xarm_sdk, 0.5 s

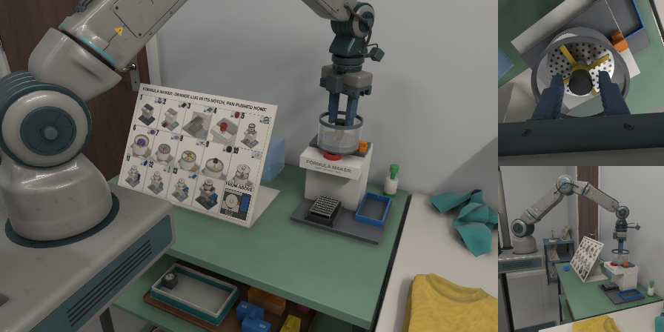R 600 -292 241, 0 0 -100, -47 -88 0, 39. Base. Camera -264 -489 582, 79 40 -47, 45 -89 0
arm.set_servo_cartesian([599.8, -292.0, 241.2, 179.9, 0.1, -27.8])
arm.set_gripper_position(301)
base.move(0.0, 0.0, 0.0)

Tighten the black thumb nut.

arm.set_servo_cartesian([599.7, -292.0, 241.1, 179.9, 0.1, -27.8])
arm.set_gripper_position(207)
base.move(0.1, 0.0, 0.0)
